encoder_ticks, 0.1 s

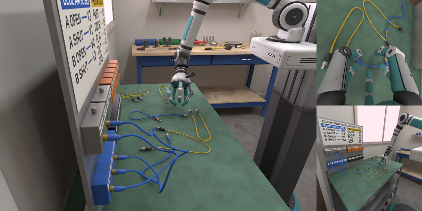R joints 12 55 108 68 46 -49, 537 74 81, 7 67 -74, 92 -32 -20, 50, tips 0 -33 146, 32 -10 147, 19 26 147, -20 27 147, -32 -10 147. Torso joints 850. Base. Camera 638 1001 520, 1 -90 -45, -100 -1 1
2179,2679,3273,2817,2573,1491,50,0,-33,146,32,-10,147,19,26,147,-20,27,147,-32,-10,147,850,0,0,2048

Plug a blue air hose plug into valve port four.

2171,2693,3224,2710,2615,1516,51,0,-32,146,32,-11,147,20,27,146,-20,27,146,-31,-10,147,850,0,0,2048
